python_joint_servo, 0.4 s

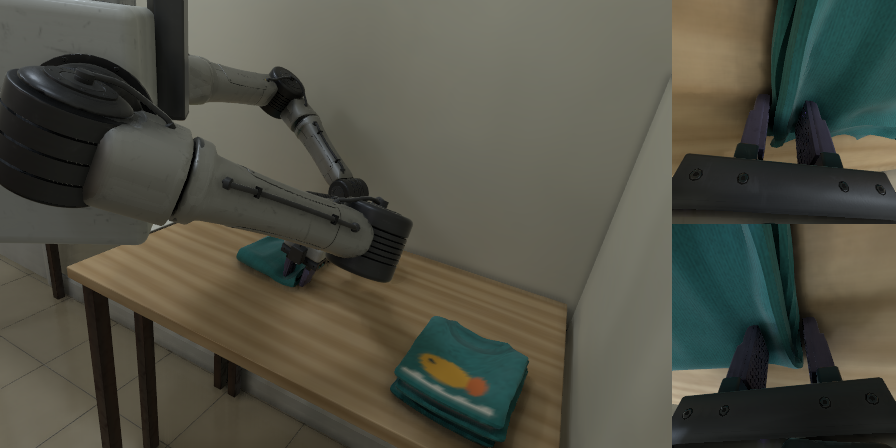R joints 69 -9 -105 82 79 -68 43, 344 193 18, -16 13 -98, 76 -62 -21, 35. L joints 84 49 -121 104 80 -68 -71, 433 303 17, -16 13 -98, -76 62 21, 28. Torso joints 356. Base. Camera 189 -672 533, 23 89 -40, 97 -20 12
right.servo_j([1.202, -0.161, -1.840, 1.432, 1.387, -1.184, 0.752])
right.gripper.move(0.035)
left.servo_j([1.470, 0.854, -2.120, 1.821, 1.399, -1.186, -1.232])
left.gripper.move(0.028)
torso.move(0.356)
base.move(0.000, 0.000, 0.000)

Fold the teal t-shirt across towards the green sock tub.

right.servo_j([1.194, -0.170, -1.845, 1.433, 1.378, -1.180, 0.765])
right.gripper.move(0.018)
left.servo_j([1.467, 0.867, -2.125, 1.833, 1.389, -1.182, -1.230])
left.gripper.move(0.018)
